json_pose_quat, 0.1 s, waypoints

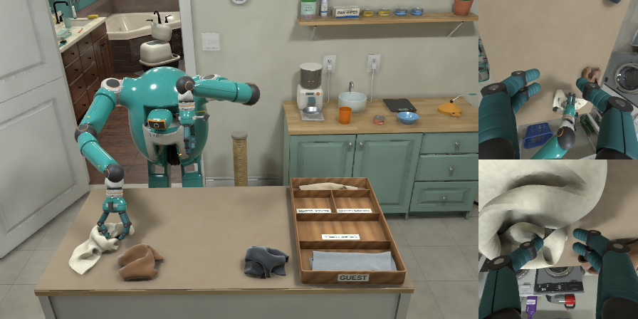R 702 -123 842, 45 -5 -89, 10 99 0, 43, tips 0 -31 146, 12 29 147, -12 29 147. L 533 167 1116, 26 -1 -97, 97 0 26, 53, tips 0 35 146, 12 -34 146, -12 -34 146. Base. Camera 2011 377 1878, -87 -1 -48, 0 100 -3
{"right": {"position": [0.702, -0.123, 0.842], "rotation": [0.233, 0.050, 0.971, -0.013], "gripper": 0.043, "thumb": [0.000, -0.031, 0.146], "index": [0.012, 0.029, 0.147], "middle": [-0.012, 0.029, 0.147]}, "left": {"position": [0.533, 0.167, 1.116], "rotation": [0.096, 0.702, 0.700, 0.091], "gripper": 0.053, "thumb": [0.000, 0.035, 0.146], "index": [0.012, -0.034, 0.146], "middle": [-0.012, -0.034, 0.146]}, "base": [0.000, 0.000, 0.000]}

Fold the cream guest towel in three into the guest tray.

{"right": {"position": [0.704, -0.124, 0.835], "rotation": [0.234, 0.050, 0.971, -0.012], "thumb": [0.000, -0.030, 0.145]}, "left": {"rotation": [0.101, 0.704, 0.697, 0.094], "thumb": [0.000, 0.036, 0.146], "middle": [-0.012, -0.034, 0.147]}}
